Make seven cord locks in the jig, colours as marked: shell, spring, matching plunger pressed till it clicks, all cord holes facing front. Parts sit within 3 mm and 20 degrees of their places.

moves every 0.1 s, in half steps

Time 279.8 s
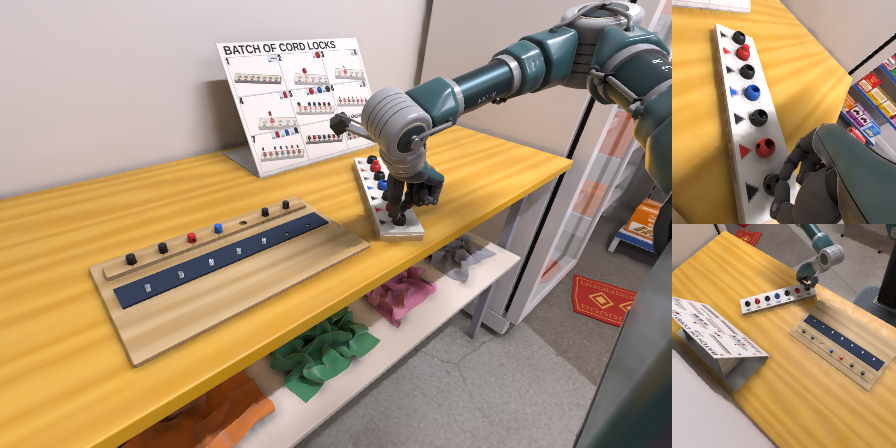C532 R530581393500600500559500581000t518536607i519552609m507543570r490541562l479540556e589509396

R503498499
R502498501
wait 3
R500500496
Rt500502499i501497498
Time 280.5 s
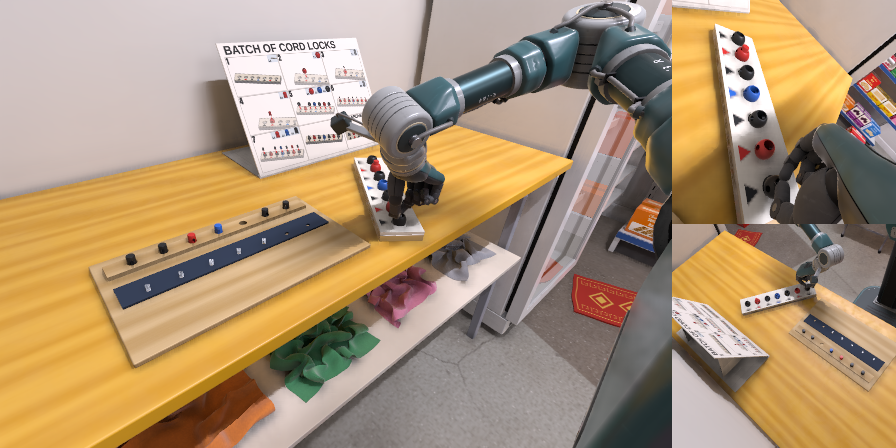C532 R530581394500600500559500581000t518536607i519552609m507543570r490541562l479540556e589509396

hold
hold
hold
Rt500501499i500499499
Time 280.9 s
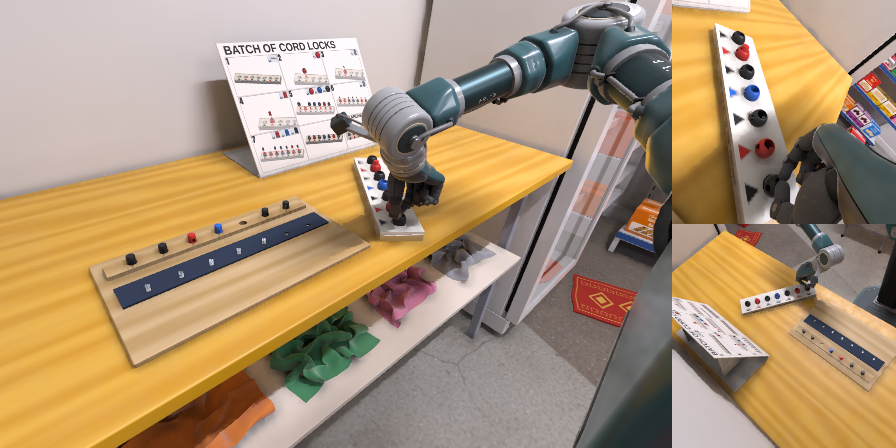C532 R530581394500600500559500581000t518536607i520552609m506543570r490541562l479540556e589509396

Rt500501500i499500500
Rt500499500i500501500
Rt500498500i500502500
Rt500497500i500503500
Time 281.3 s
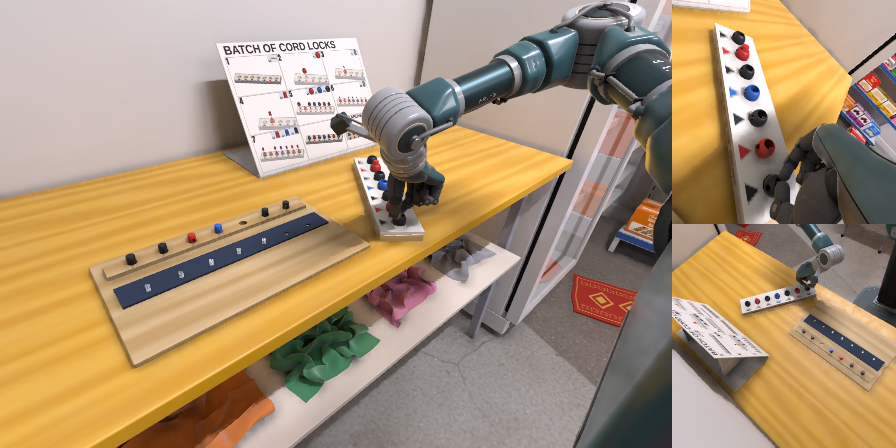C532 R530581394500600500559500581000t518535606i519552609m506543570r490541562l479540556e589509396

Rt500493501i499510500m500500502r500500502l500500501
Rt500495500l500500502
Rt500499500m500500502l500499503
Ri499502499m500500502r500500502
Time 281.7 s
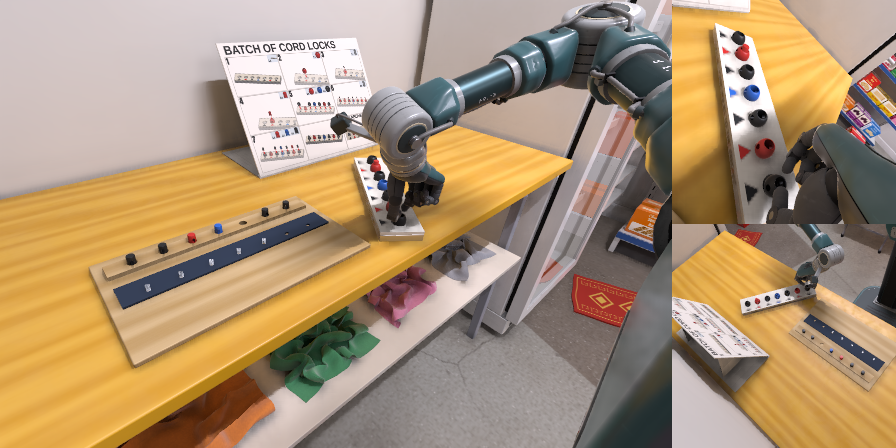C532 R530581394500600500559500581008t517530607i518562609m506543572r490541564l479540558e589509396

hold
R500490496m500500502l500500501
R498476495r500499501
R486466492500494500500e497480497
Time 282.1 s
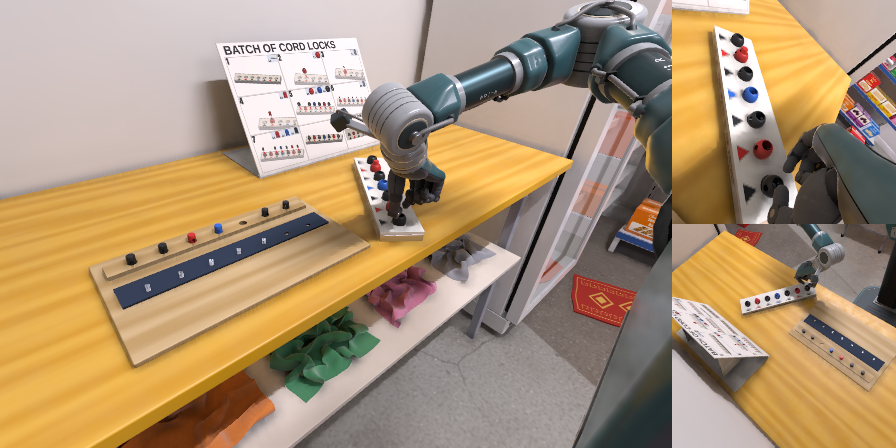C532 R530579393500600500559500581006t518531607i518562608m507543574r490541565l478539559e589508396

R465466489500484500500e482476496
R453472488500474500500e477478497
R451482487500468500500
R452488485500464500500
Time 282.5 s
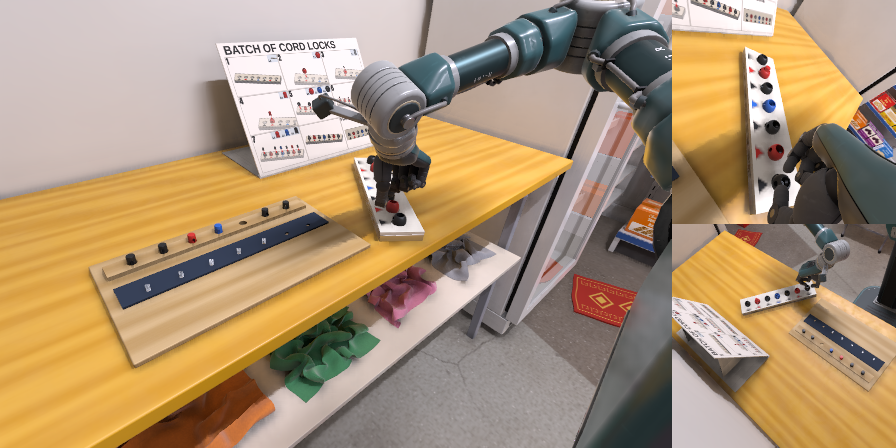C532 R521573391500600500544500590006t518531607i518562608m507543574r490540566l478539560e584504395

R452492485500462500500
R450496485499462502500
R450498485499464502500
R450500485502464501500
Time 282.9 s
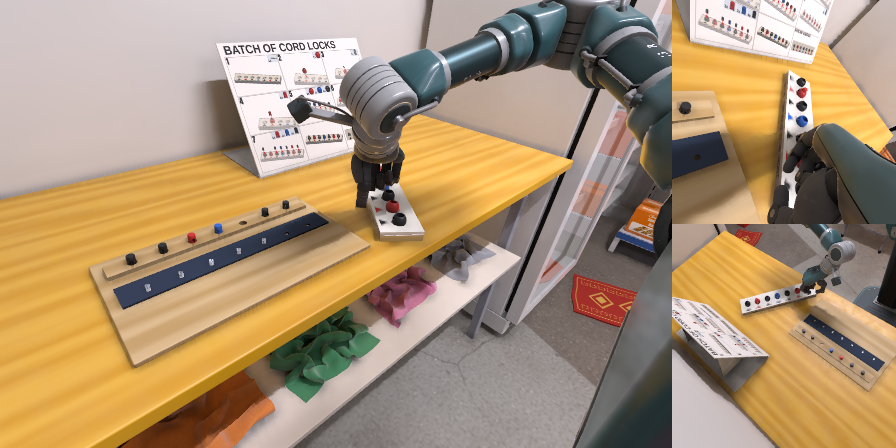C532 R510572388500600499517501599006t518531607i518562608m507543574r490540566l478539560e579503395

R452500485502464501500
R452498485500462500500
R452496485499462502500
R452498485499464502500
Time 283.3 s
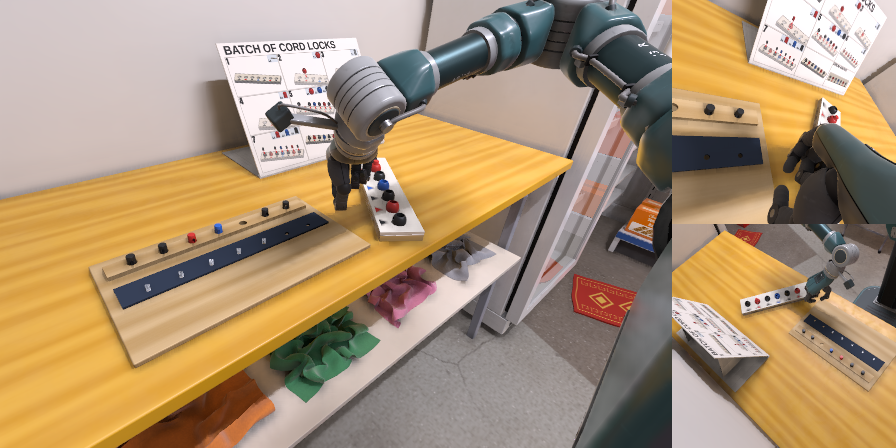C532 R499572386500600500488500599006t518531607i518562608m507543574r490540566l478539560e575502394

R454500486500464500500
R452500485502462501500e487498499
R452500485501462503500e488496497
R452500485499464502500e487502499
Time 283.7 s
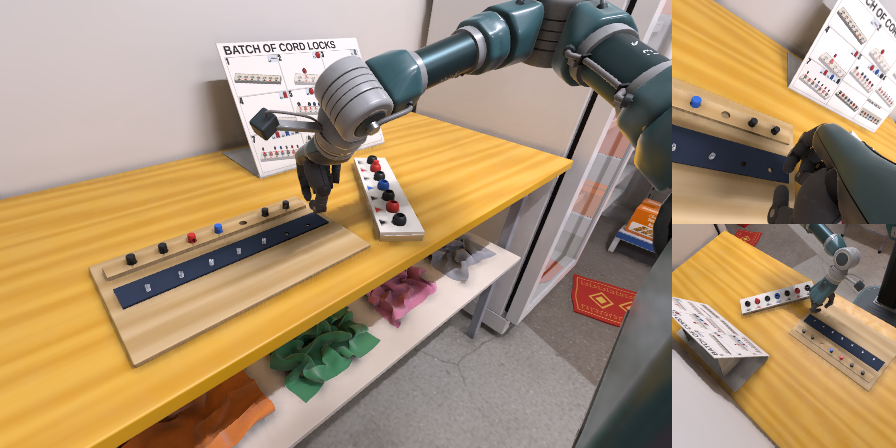C532 R488572383500600500461500592006t518531607i518562608m507543574r490540566l478539560e571502394

R449502487500464500500
R449504487500464500500
R449508487499464502500
R454518486501464503500
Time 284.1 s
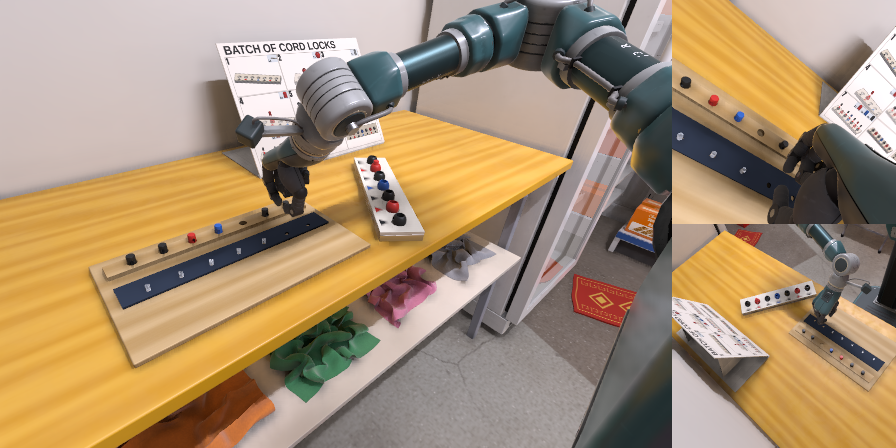C532 R477574381501600500437501578006t518531607i518562608m507543574r490540566l478539560e567504394

R459532484501464503500
R469540486499472502500
R484538493500486500500
R495528496
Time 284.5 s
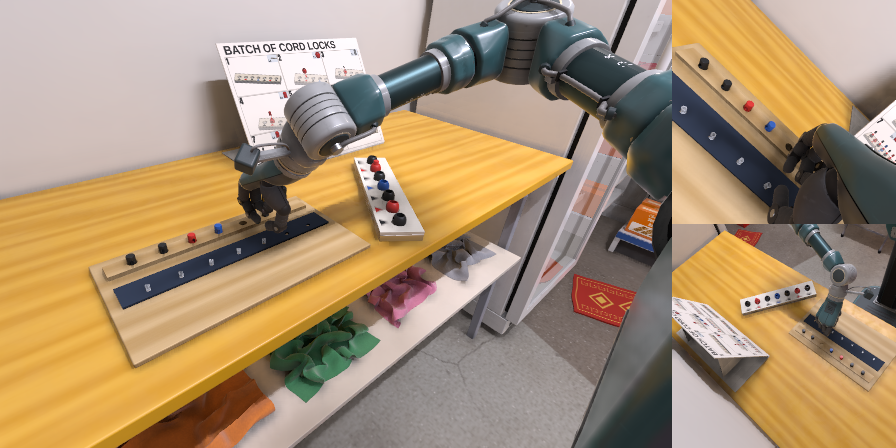C532 R470581379500600500423500564006t518531607i518562608m507543574r490540566l478539560e563509394

hold
R502502496499500502500
hold
hold
